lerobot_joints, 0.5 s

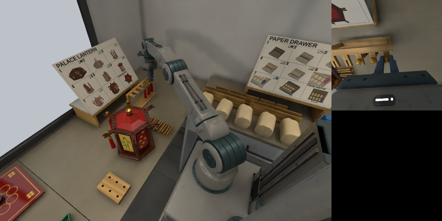R joints 36 67 -3 30 3 83 -37, 637 -425 946, 0 0 -100, 0 -100 0, 14. Torso joints 514. Base. Camera 101 339 1525, 34 -63 -70, -87 -49 1
{"j1.pos": 35.7, "j2.pos": 67.3, "j3.pos": -2.8, "j4.pos": 29.9, "j5.pos": 2.7, "j6.pos": 82.8, "j7.pos": -37.0, "grip.pos": 13, "t1.pos": 513.5, "forward.pos": 0.0, "left.pos": 0.0, "turn_left.pos": 0.0}

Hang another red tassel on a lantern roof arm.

{"j1.pos": 36.2, "j2.pos": 62.8, "j3.pos": -2.8, "j4.pos": 38.4, "j5.pos": 2.6, "j6.pos": 78.8, "j7.pos": -37.8, "grip.pos": 0, "t1.pos": 513.5, "forward.pos": 0.1, "left.pos": 0.0, "turn_left.pos": 0.0}
